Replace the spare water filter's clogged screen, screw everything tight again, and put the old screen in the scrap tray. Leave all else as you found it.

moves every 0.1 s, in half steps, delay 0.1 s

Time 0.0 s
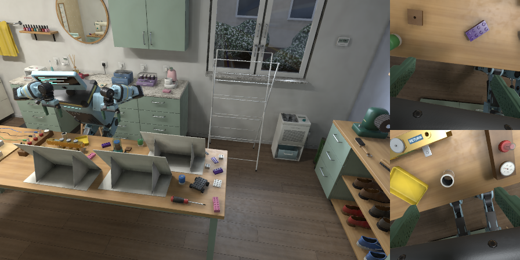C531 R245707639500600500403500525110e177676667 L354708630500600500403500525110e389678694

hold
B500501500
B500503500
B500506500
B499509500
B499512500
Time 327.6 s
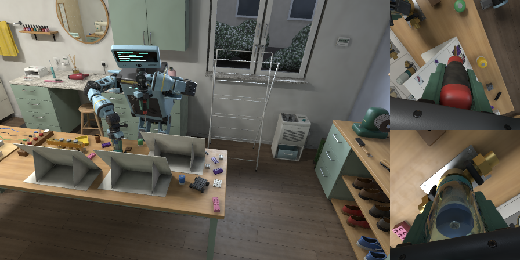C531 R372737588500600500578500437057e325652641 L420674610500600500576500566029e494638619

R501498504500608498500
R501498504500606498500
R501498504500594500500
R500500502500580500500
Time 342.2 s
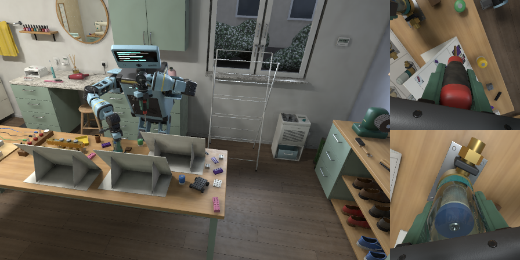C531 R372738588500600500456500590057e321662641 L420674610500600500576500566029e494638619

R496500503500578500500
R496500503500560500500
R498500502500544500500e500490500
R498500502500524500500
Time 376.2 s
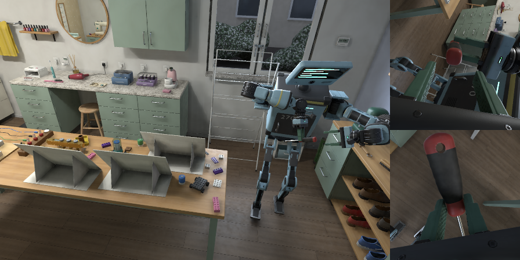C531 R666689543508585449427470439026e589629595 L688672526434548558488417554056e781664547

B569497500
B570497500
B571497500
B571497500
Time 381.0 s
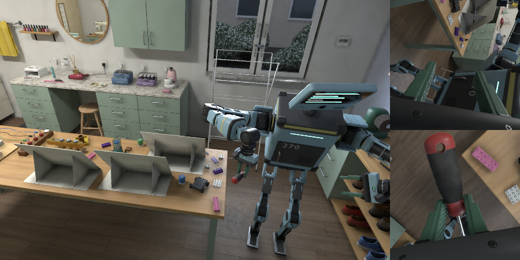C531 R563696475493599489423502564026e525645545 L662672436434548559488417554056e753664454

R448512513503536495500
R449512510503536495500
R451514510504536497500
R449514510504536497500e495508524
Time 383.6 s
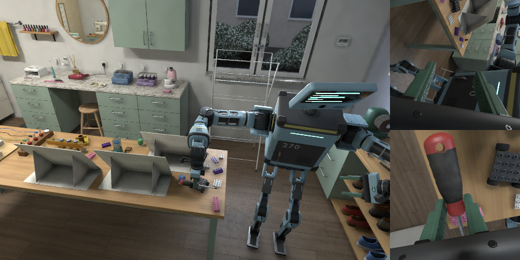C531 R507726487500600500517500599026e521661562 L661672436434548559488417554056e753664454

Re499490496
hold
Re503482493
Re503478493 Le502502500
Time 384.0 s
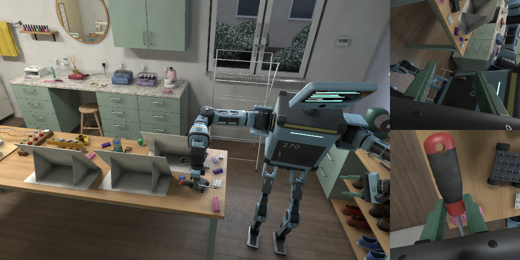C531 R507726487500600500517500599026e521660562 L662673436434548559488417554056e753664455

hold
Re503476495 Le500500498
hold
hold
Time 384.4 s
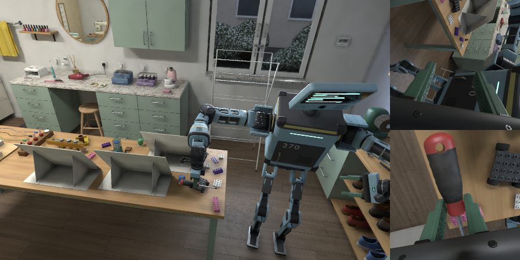C531 R507726487500600500517500599026e521655561 L661673436435548559488417554056e753664454

R500500500
hold
hold
R494512499
R485524499e498512492
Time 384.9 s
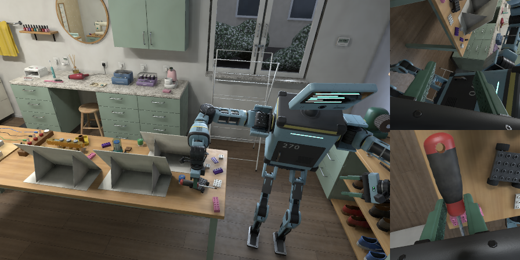C531 R507727487500600500517500599026e521655561 L662672436434548559488417554056e753664454

R477536499
R473542499e498522488 Le500502502
R471544498e500526488
R470550502500498500500
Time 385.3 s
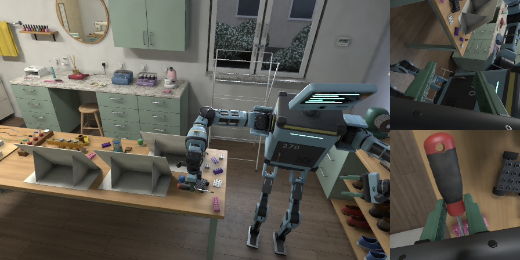C531 R501736486500600500517500599026e521659558 L662672436434548559488417554056e753664454

R472552502e501526484
R475548499
R480554502e501526484
R484554503
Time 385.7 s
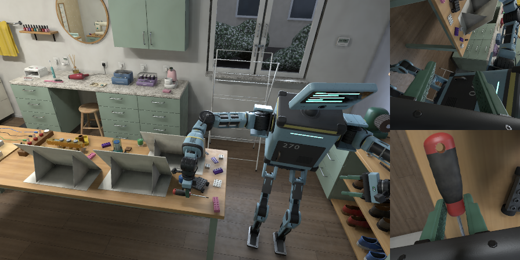C531 R497746487500600500516500599026e521663555 L661672436434548559488417554056e753664454

R486548503
R490536500
R496530501
R498522500
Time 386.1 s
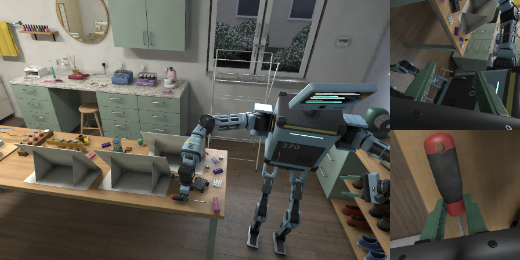C531 R494756487500600500516500599026e521668551 L661672436435548559488417554056e753664454

R498516500
R498512500
R500510500
R500508500
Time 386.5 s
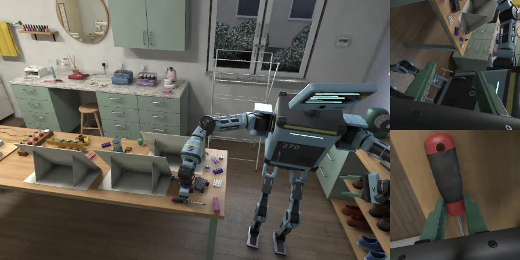C531 R494759487500600500516500599026e522669550 L661672436434548559488417554056e753664454

R500504498
R500506500
hold
R500508500
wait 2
R500506500500500500506
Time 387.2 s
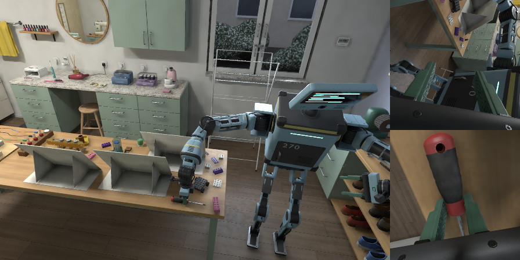C531 R494759487500600500516500599026e522669550 L662672436434548559488417554056e753664454

R500504500500500500514
R500504500500500500507
R502500498500500500510
hold
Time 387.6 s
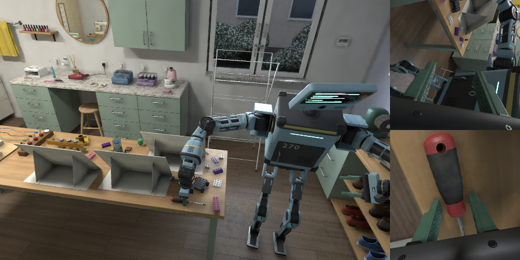C531 R494760487500600500516500599038e522669550 L661673436434548559488417554056e753665454

R500500500
hold
hold
hold
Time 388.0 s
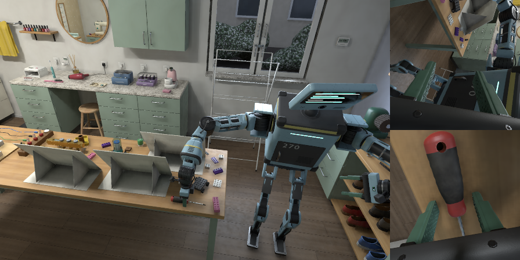C531 R494760487500600500516500599050e522669550 L661672436434548559488417554056e753664454

R502480500500500500503
R502458500500500500507 L500500500500500500509
R504440499
R508430500500500500508 L500500500500500500514
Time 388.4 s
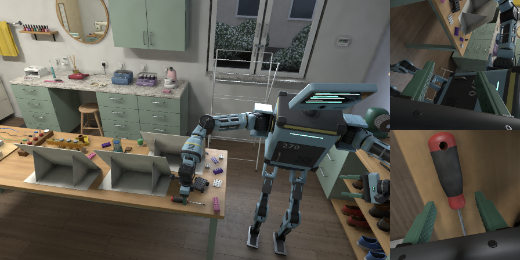C531 R494752487500600500516500599057e521667553 L661672436434548559488417554065e753664454

R518424496500496500500
R525424495502494500510 L500500500500500500509
R537428492502492500500
R545430493500490500509 L500500500500500500509
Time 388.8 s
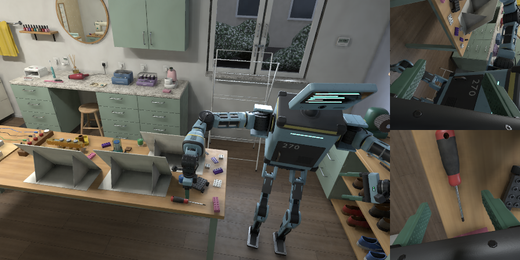C531 R498738486500600500513500599075e521664557 L661672436434548559488417554083e753664454

R550430494500490498500e499480515
R550430494502490498510 L500500500500500500509
R547434492502488500500
R550436494500488500507 L500502500500500500509
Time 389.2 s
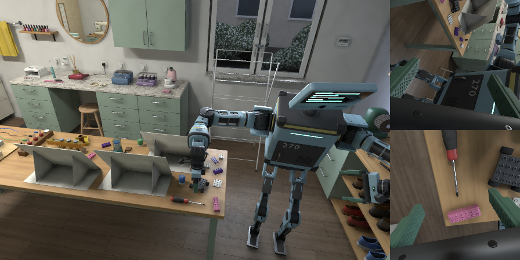C531 R510721484500600500504500600094e521660561 L661672436434547559488417554101e753664454

R552436495500488500500
R556440495500488498500
R562448491500484498500
R565454491502482500503
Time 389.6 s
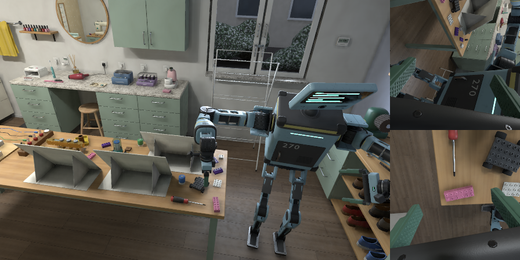C531 R521709483500600500496500600101e521658561 L661672436434547559488417554110e753664454

R570454492502482500500
R572456493500482500500e505476483
R573458495500482500500
R573456495500482498504
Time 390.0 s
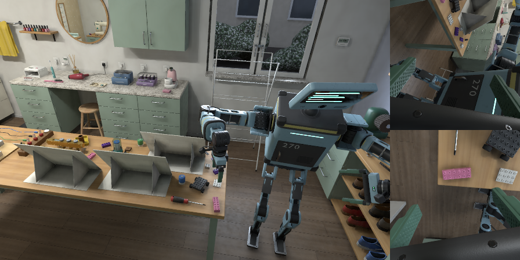C531 R538698482499600500481500598104e522653557 L661672436434547559488417554110e753664455

R573458495502482498500
R571456496500484500500
R565462497500486500500e511470475
R556470497500486498500 L500500500
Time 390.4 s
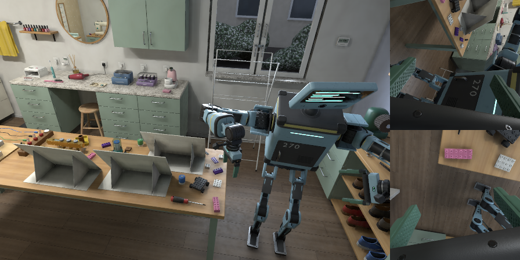C531 R551690481499600500470500595108e523649552 L661672436434547559488417554110e753664455

R542476495500490498500
R530480496500492500500
R516494499
hold
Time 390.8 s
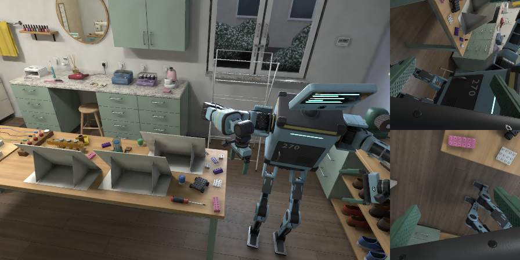C531 R560686480500600500463500593108e525644548 L661672436434548559488417554110e753665454

hold
hold
hold
hold
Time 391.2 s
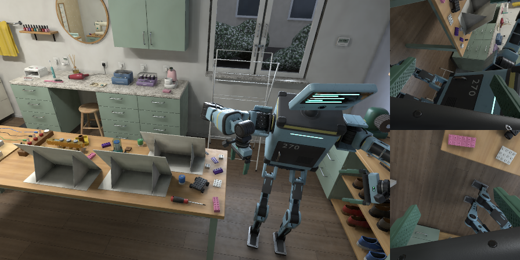C531 R560686480500600500463500593108e525644548 L661672436434548559488417554110e753665454

hold
hold
hold
hold
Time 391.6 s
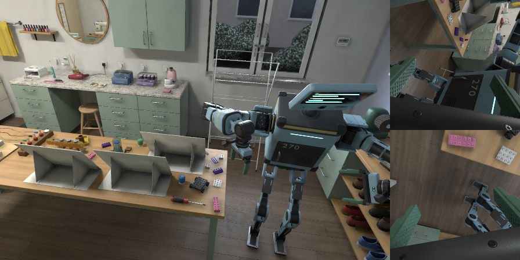C531 R560686480500600500463500593108e525644548 L661672436434547559488417554110e753665454

done
